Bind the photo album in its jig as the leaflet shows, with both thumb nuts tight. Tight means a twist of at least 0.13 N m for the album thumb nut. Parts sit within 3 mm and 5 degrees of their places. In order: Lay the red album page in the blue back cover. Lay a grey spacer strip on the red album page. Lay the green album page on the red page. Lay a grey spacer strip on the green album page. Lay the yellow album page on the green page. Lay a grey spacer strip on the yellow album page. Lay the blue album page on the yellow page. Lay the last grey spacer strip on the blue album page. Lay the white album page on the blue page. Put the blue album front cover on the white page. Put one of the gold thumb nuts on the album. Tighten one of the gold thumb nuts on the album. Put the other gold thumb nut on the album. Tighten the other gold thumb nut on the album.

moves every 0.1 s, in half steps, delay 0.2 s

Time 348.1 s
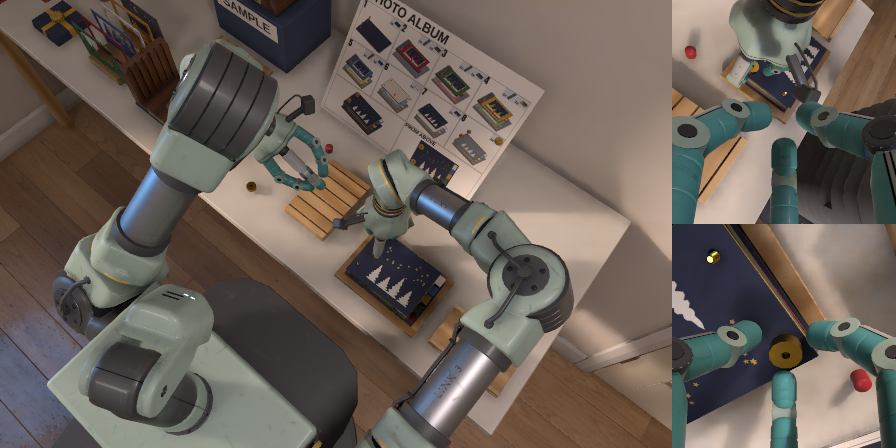C565 R530734353500600500524500597031t500478647i520512647m479512647e565649298 L497689361566567465526437427019t500518647i515491647m485491647e475602332

Rt500505500i495497500m505497500
R499500497t500505500i495497500m504497500
R499502497t500505500i495497500m505497500
Rt500503500i499499499m505497500
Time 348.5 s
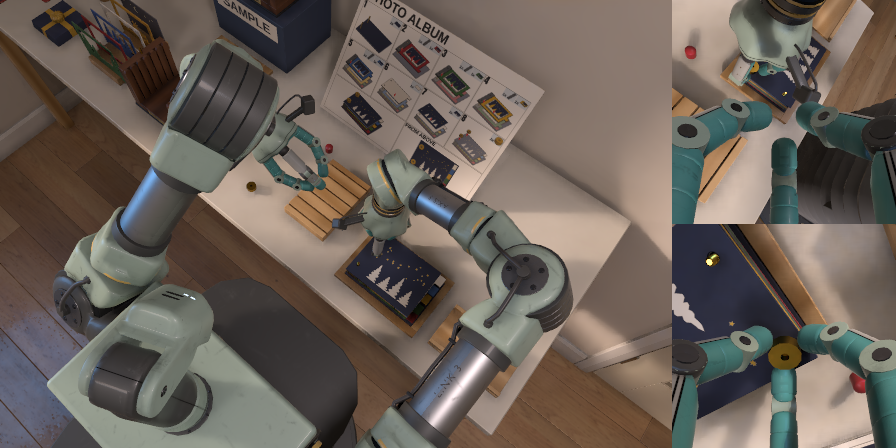C565 R529734353500600500524500597019t500484647i516509647m483510647e565649298 L497689361566567465526437427019t500518647i515491647m485491647e475602332

Rt500506497i491495495m508495496
Rt500512493i483490489m516491490
Rt500518490i476487485m522487485
Rt500517491
Rt500516491
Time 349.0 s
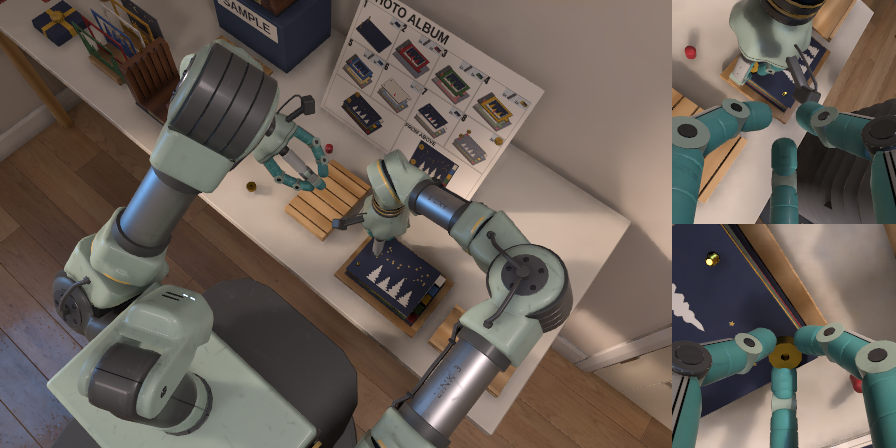C565 R529734353500600500524500597015t500486646i514507646m486509646e565649298 L497689361566567465526437427019t500518647i515491647m485491647e475602332

Ri478489486
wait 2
R499500497500508500500
R499500497500514500500
R499500497500520500500
R499500497500522500500
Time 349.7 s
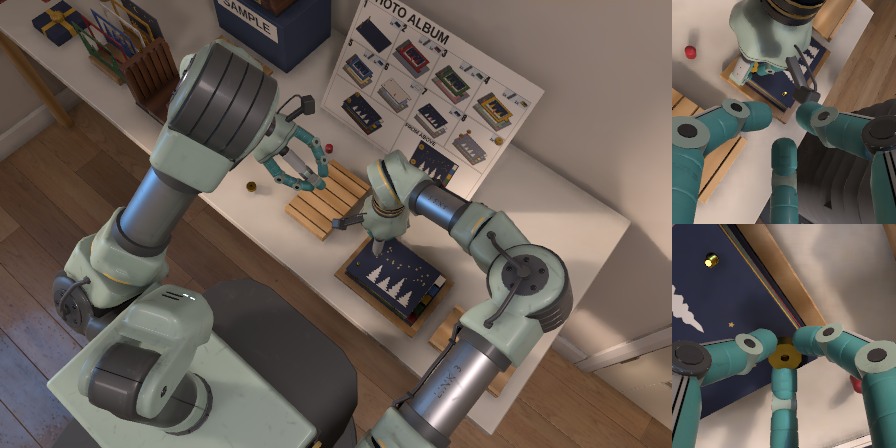C565 R529734353500600501527499596015t500486646i514507646m486509646e565649298 L497689361566567465526437427019t500518647i515491647m485491647e475602332

R499500497500522500500
R499500497500522500500
R499500497500522500500i476492487m519485487
R499500497500522500500
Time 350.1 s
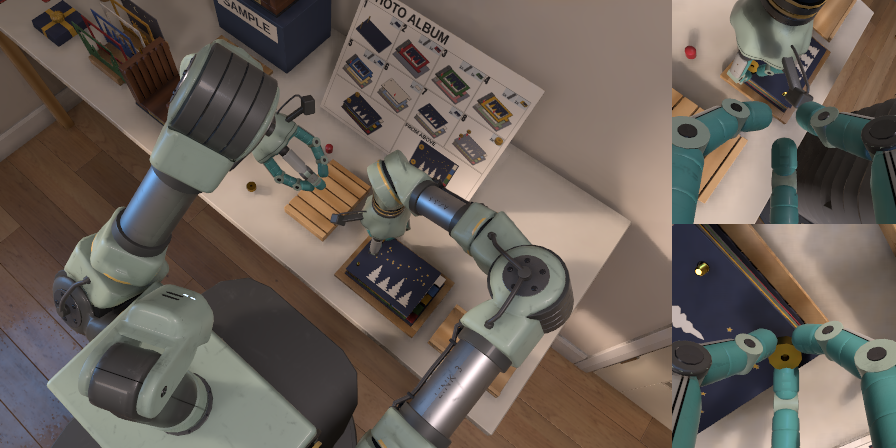C565 R529734353500600501538499593015t500486646i515506646m487510646e565649297 L497689361566567465526437427019t500518647i515491647m485491647e475602332

hold
Ri474494486m518483487
R499500497498504499500
hold
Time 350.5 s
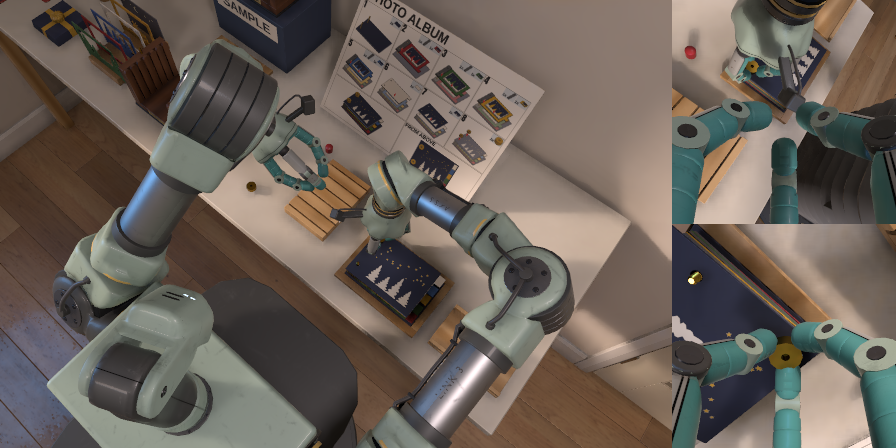C565 R529734353500600501546499589015t500486646i516505647m487511646e566649297 L497689361566567465526437427019t500518647i515491647m485491647e475602332

hold
R499498497500500500500i473496486m517481487
hold
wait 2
Rt501516492m516480487
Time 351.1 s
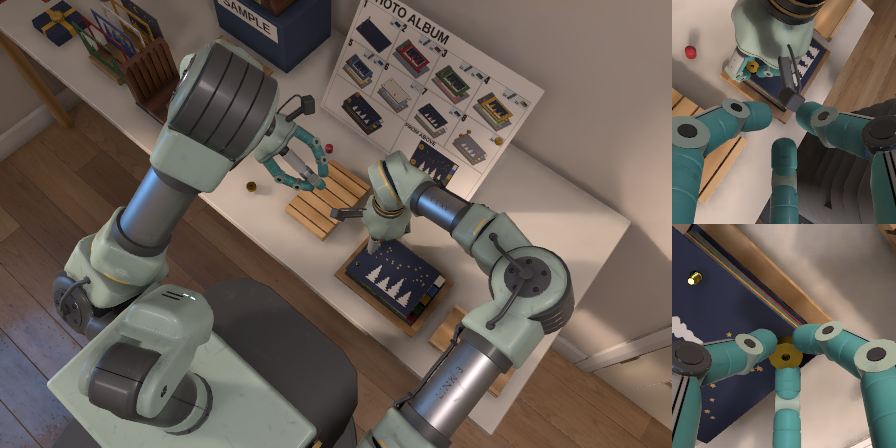C565 R529734353500600501545499589015t500486646i514508646m487511646e566649297 L497689361566567465526437427019t500518647i515491647m485491647e475602332

hold
R499498497500502500500
R499496497500506500500
R499496497500508500500
R499496497500510500500
R499496497500510500500
R499496497500510500500
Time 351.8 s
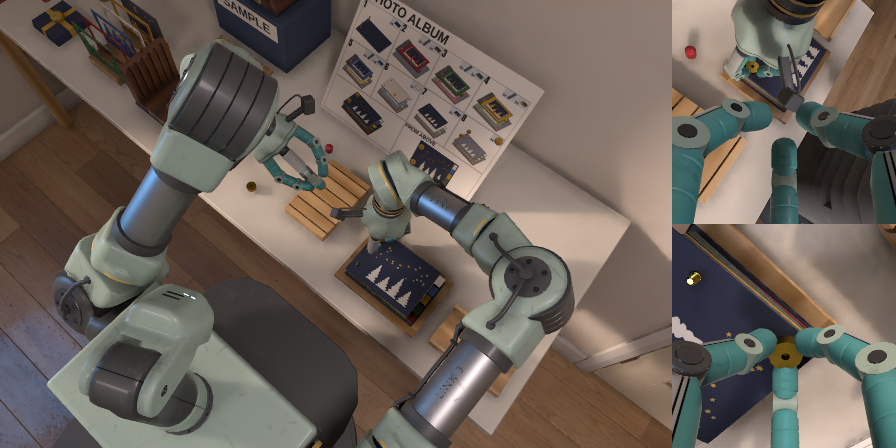C565 R529734353500600501548499588015t500486646i513509646m486509646e566649297 L497689361566567465526437427019t500518647i515491647m485491647e475602332

R498496499500510500500t501515491i476491486m518486487
R498496499500510500500i477490486m519492488
R498496499500508500500
R498496499500508500500t501515492i477489486m520493489
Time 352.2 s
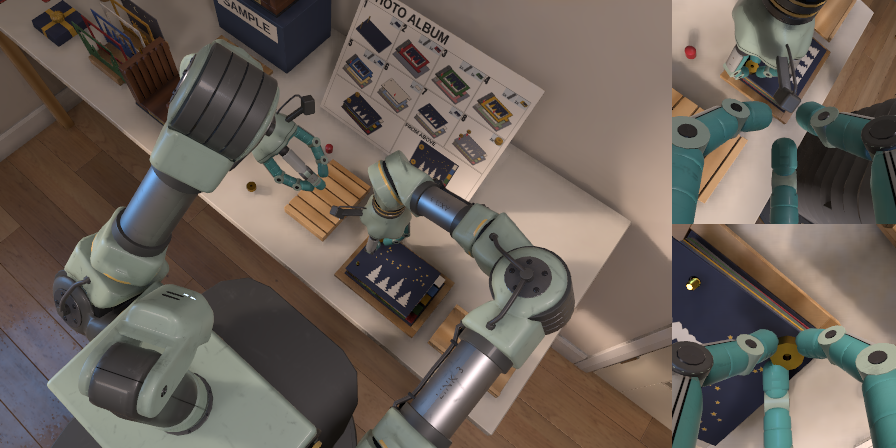C565 R529734352499600501552500586014t500487646i513510647m485502645e566649297 L497689361566567465526437427019t500518647i515491647m485491647e475602332

hold
hold
Rt501515492m520494489
hold
